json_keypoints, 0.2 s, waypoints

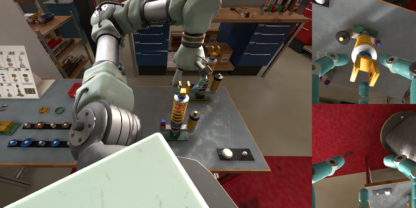R 335 -373 1131, 0 0 -100, -34 94 0, 73, tips 0 -44 146, 39 22 146, -38 22 146. L 324 337 1069, -1 -3 -100, -96 -28 2, 58, tips 0 37 146, 32 -18 146, -32 -19 147. Base. Head 61 48. Camera 62 70 1371, 32 59 -74, 88 -48 0
{"right": {"points": [335.1, -372.8, 1251.0, 350.7, -416.4, 1131.0, 319.0, -329.2, 1131.0], "thumb": [0.0, -44.4, 146.3], "index": [38.8, 22.2, 146.4], "middle": [-38.3, 21.8, 146.2]}, "left": {"points": [325.3, 340.4, 1188.7, 286.5, 325.5, 1069.6, 361.7, 347.6, 1068.1], "thumb": [0.0, 37.3, 146.2], "index": [32.3, -18.3, 146.2], "middle": [-32.1, -18.7, 146.5]}, "base": [0.0, 0.0, 0.000], "head": [1.067, 0.832]}

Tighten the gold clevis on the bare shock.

{"right": {"points": [334.9, -373.1, 1251.0, 350.6, -416.7, 1131.0, 318.8, -329.5, 1131.0], "thumb": [0.0, -44.6, 146.3], "index": [38.6, 22.4, 146.4], "middle": [-38.4, 22.0, 146.2]}, "left": {"points": [325.9, 337.6, 1234.5, 288.4, 320.5, 1115.1, 362.2, 348.7, 1114.0], "thumb": [0.0, 37.8, 146.4], "index": [32.7, -18.4, 146.2], "middle": [-32.4, -18.9, 146.6]}}
